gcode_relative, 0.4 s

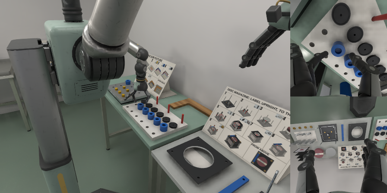R 403 -539 498, 0 0 -100, 0 100 0, 126, tips 0 -75 145, 23 74 147, 0 74 147, -23 74 147. L 435 198 61, 0 0 -100, 71 -71 -1, 55, tips 0 37 145, 23 -100 131, 0 -36 146, -23 -103 129. Base. Camera -68 -729 622, 45 77 -45, 87 -50 1

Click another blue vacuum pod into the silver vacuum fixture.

T1 G91 G1 X-0.1 Y0.5 Z0.2
T2 G91 G1 X-0.8 Y-1.1 Z-3.8 A0.0 B0.0 C0.0 S55.6
